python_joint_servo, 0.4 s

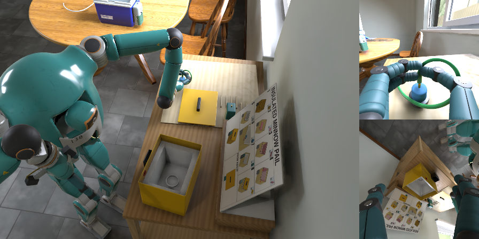R joints 95 75 -42 103 117 -102 -99, 404 -207 1223, 11 29 -95, -94 35 0, 126, tips 0 -75 146, 12 74 147, -12 74 147. L joints 81 70 -139 113 -126 114 93, 212 611 900, -19 98 -2, 98 19 -3, 0, tips 0 10 130, 12 -3 130, -12 -8 130. Torso joints 483. Base. Camera 834 -400 1942, -34 54 -77, 84 54 0
right.servo_j([1.665, 1.316, -0.739, 1.805, 2.044, -1.789, -1.733])
right.gripper.move(0.126)
right.move_thumb(0.000, -0.075, 0.146)
right.move_index(0.012, 0.074, 0.147)
right.move_middle(-0.012, 0.074, 0.147)
left.servo_j([1.419, 1.220, -2.433, 1.965, -2.205, 1.983, 1.618])
left.gripper.move(0.000)
left.move_thumb(0.000, 0.010, 0.130)
left.move_index(0.012, -0.003, 0.130)
left.move_middle(-0.012, -0.008, 0.130)
torso.move(0.483)
base.move(0.000, 0.000, 0.000)

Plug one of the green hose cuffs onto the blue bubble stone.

left.servo_j([1.423, 1.223, -2.434, 1.969, -2.206, 1.986, 1.616])
left.move_thumb(0.000, 0.000, 0.123)
left.move_index(0.012, 0.004, 0.125)
left.move_middle(-0.012, 0.001, 0.126)
